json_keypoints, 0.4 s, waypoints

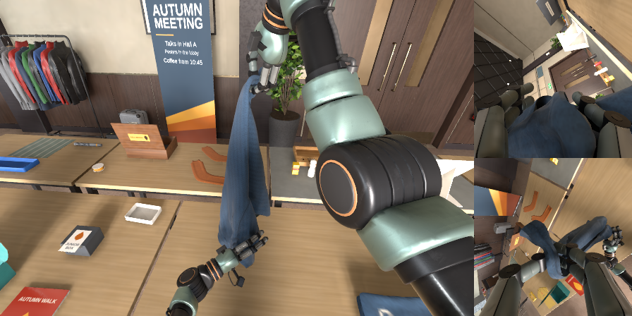R 689 21 1572, 50 25 -83, -69 -46 -56, 0, tips 0 -6 143, 12 8 144, -12 9 145. L 619 -10 1108, 62 -76 19, 56 26 -79, 59, tips 0 39 146, 12 -38 147, -12 -37 147. Base. Head 6 32. Camera 145 9 1700, 85 8 -53, 10 -100 0
{"right": {"points": [629.0, -8.9, 1671.9, 696.3, 25.2, 1578.1, 682.5, 16.0, 1566.9], "thumb": [0.0, -6.1, 142.5], "index": [11.5, 7.6, 144.2], "middle": [-11.5, 8.5, 144.9]}, "left": {"points": [545.0, 81.1, 1085.5, 641.5, 0.1, 1076.9, 597.4, -20.7, 1138.9], "thumb": [0.0, 38.7, 145.6], "index": [11.5, -37.5, 146.5], "middle": [-11.5, -37.1, 146.7]}, "base": [0.0, 0.0, 0.000], "head": [0.099, 0.551]}

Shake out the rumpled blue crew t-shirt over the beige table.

{"right": {"points": [628.6, -9.0, 1672.3, 695.9, 25.2, 1578.5, 682.1, 16.0, 1567.4], "thumb": [0.0, 12.4, 131.5], "index": [11.5, -7.6, 136.9], "middle": [-11.5, -6.5, 137.1]}, "left": {"points": [548.3, 81.7, 1088.3, 643.2, -0.1, 1082.0, 602.3, -19.4, 1139.4], "thumb": [0.0, 34.7, 145.6], "index": [11.5, -34.5, 146.5], "middle": [-11.5, -34.1, 146.7]}}
